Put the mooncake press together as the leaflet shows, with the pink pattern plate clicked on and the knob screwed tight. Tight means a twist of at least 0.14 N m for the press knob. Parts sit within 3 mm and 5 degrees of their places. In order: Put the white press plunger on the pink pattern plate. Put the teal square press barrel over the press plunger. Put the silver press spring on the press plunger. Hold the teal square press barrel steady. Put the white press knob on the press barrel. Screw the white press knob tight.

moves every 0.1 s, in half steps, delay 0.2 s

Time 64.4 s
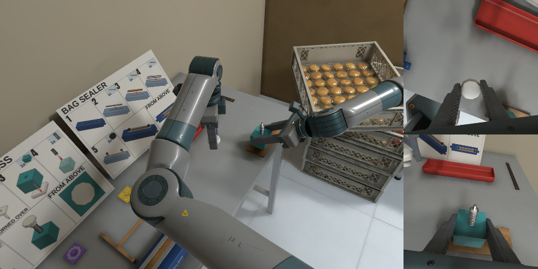C546 R529683417435560546558500582057e652640416 L491664397500600499503501600041e468614316

L563460527502462501500e537452539
L566462527502464501500
L569468526500464500500
L570476527501464498500
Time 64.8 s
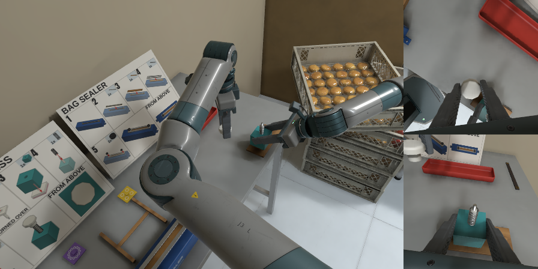C546 R529683417435560546558500582057e652640416 L501658402500600500482500598041e473607322

L572484528501462498500
L572490528500462500500
L572494528500462500500
L572496528502462501500
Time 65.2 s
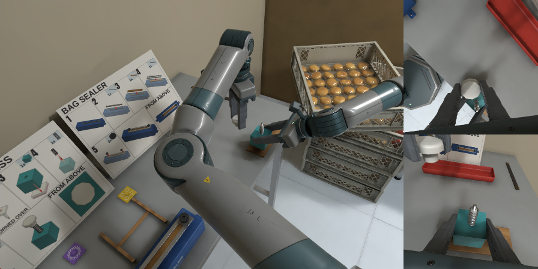C546 R529683417435560546558500582057e652640415 L512654407500600500462500593041e479604329

L572500528502464501500
L569504526502466501500e551498536
L564510523501470498500e547500534
L549520516501480498500
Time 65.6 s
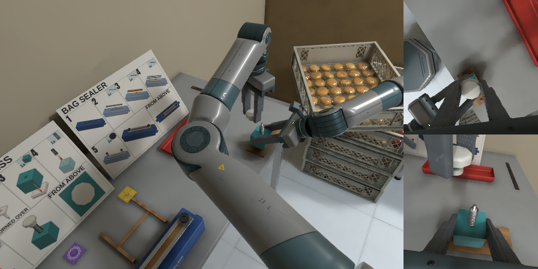C546 R529683417435560546558500582057e652640415 L524654412500600500444500583041e487604336

L534528509
L518532504
L509530501
L502522497
